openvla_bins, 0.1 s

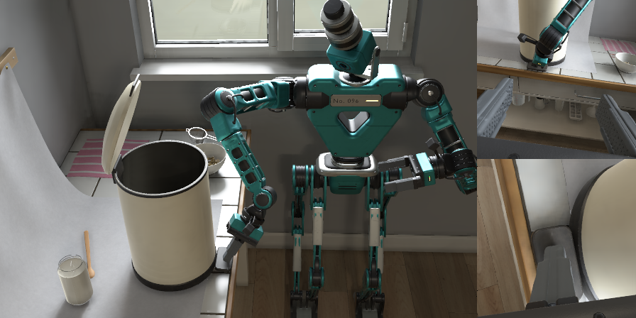R -32 283 1726, -51 83 22, -86 -47 -21, 0. L 411 49 1657, -97 20 15, 3 -52 85, 94. Camera 2060, -4 -81 -58

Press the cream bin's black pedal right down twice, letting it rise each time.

128 124 125 128 128 128 0 128 128 128 128 128 128 255
